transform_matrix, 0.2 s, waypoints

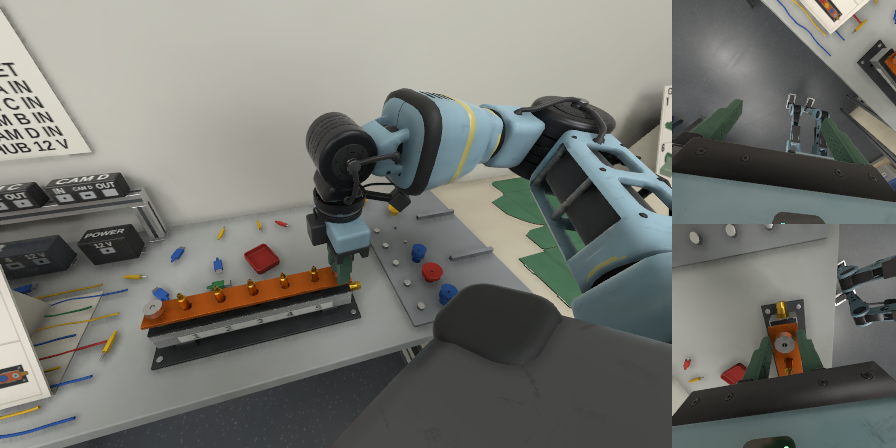R 408 -243 105, 0 0 -100, -94 35 0, 34. L 399 290 292, 0 0 -100, 0 -100 0, 110. Base. Head -40 40. Camera 189 -54 442, 59 -49 -64, -64 -77 0
right matrix: -0.349 -0.937 0.000 0.408 -0.937 0.349 0.001 -0.243 -0.001 0.001 -1.000 0.105; gripper: 0.034
left matrix: 1.000 0.002 0.001 0.399 0.002 -1.000 -0.001 0.290 0.001 0.001 -1.000 0.292; gripper: 0.110
base: 0.000 0.000 0.000
head: -0.696 0.698

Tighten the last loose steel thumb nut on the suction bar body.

right matrix: 0.115 -0.993 0.000 0.408 -0.993 -0.115 -0.001 -0.243 0.001 0.000 -1.000 0.104
left matrix: 1.000 0.002 0.000 0.399 0.002 -1.000 -0.001 0.289 0.000 0.001 -1.000 0.291
